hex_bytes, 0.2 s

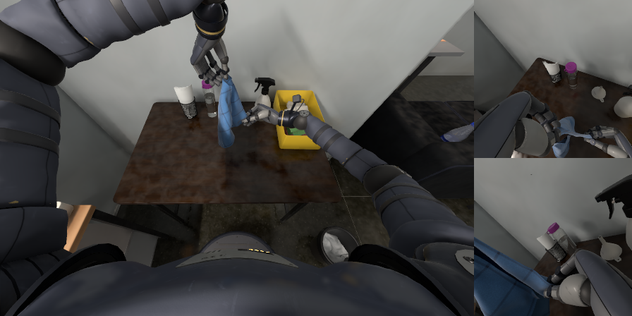R 30 451 472, -92 21 -33, -34 0 94, 0, tips 15 41 126, 22 51 126, 4 49 127, -13 47 121, -27 49 109. L -38 256 445, 39 92 6, 78 -30 -55, 0, tips 16 -43 122, 20 -57 125, 4 -55 124, -13 -52 121, -27 -54 109. Base. Head 0 57. Camera 1301, 0 84 54, 100 0 0

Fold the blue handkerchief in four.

8297D47D682B7807FDFFF8008008008008008008008008008008008008008008007D37DE80C80A7A98C3FFF800800800800800800800800800800800800800800800800800800800800
